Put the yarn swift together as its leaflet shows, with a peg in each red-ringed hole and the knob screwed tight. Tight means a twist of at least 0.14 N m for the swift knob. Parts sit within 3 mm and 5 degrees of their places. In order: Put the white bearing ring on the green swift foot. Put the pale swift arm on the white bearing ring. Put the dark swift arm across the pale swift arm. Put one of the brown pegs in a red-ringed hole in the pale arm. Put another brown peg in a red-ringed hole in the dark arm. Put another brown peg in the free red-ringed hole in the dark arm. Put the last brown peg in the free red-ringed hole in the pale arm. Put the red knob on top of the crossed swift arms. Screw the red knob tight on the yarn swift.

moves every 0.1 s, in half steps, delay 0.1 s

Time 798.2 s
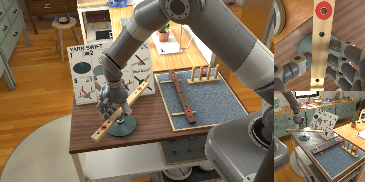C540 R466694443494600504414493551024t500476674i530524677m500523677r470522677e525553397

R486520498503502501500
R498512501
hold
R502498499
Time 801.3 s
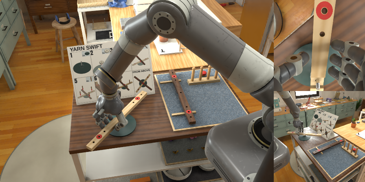C540 R463706442494600505416492553041t500467676i530531678m500531678r470531678e518562399

R500492500i500501500r500501500
R499478503
R504466505
R515460508500498500500
R539462521500492500500
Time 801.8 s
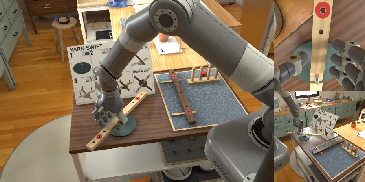C540 R463702443494600505416492553042t500466676i530532678m500532678r470532678e519560398

R570472535499484498500
R594484548499478498500
R606492556497476499500
R609498557497474499500
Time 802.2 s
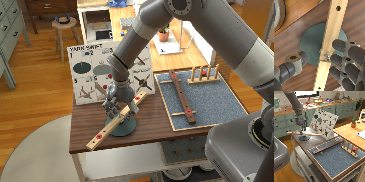C540 R477696450494600505410492543042t500466676i530532678m500532678r470532678e529552403

R608500559499474498500
R610500558499476498500
R611498556499476498500e566486546
R611500556500474500500e565490544
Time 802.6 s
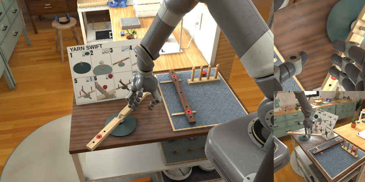C540 R502696463494600503403493525042t500466676i530532678m500532678r470532678e544547416

R610504558498474501500e564496547
R610508558497476499500e565504549
R608510559499476498500
R604512555501476497500
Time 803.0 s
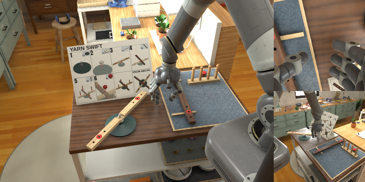C540 R526696476493600500400493505042t500466676i530532678m500532678r470532678e559546426

R594518548499478498500
R571522537499484498500
R541524520500492500500
R517520507502496499500
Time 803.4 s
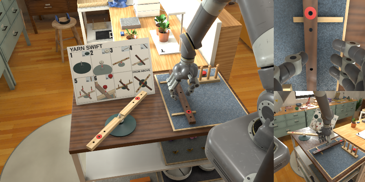C540 R547700486494600499401494488042t500466676i530532678m500532678r470532678e572549436

hold
hold
hold
hold
